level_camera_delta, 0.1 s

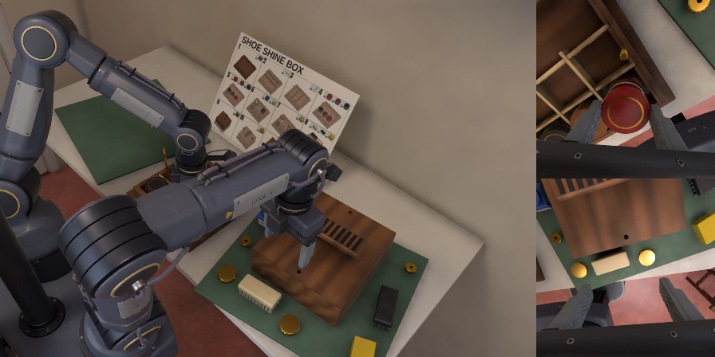R 73 701 524, 0 100 0, 68 0 -74, 80. L -138 842 743, -7 100 -1, 11 0 -99, 56. Base. Camera 1825, 4 71 70, 100 -5 0

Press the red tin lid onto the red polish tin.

R500500500 L501515499499500507490 B500500500
